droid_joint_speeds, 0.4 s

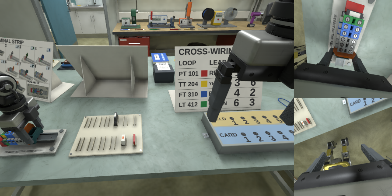R joints 100 42 -61 122 -63 115 -92, 304 -154 307, 0 0 -100, 0 -100 0, 110. L joints 94 70 -109 89 -89 75 -65, 441 428 56, 2 1 -100, 99 11 2, 57. Torso joints 431. Base. Camera 125 4 468, 80 5 -60, 6 -100 0

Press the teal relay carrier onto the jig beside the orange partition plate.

[0.00, 0.01, 0.01, 0.01, 0.01, 0.00, 0.00, 0.00, 0.02, 0.01, 0.01, 0.03, 0.00, 0.03, 0.02, 0.58, -0.001, 0.000, 0.000, 0.000]
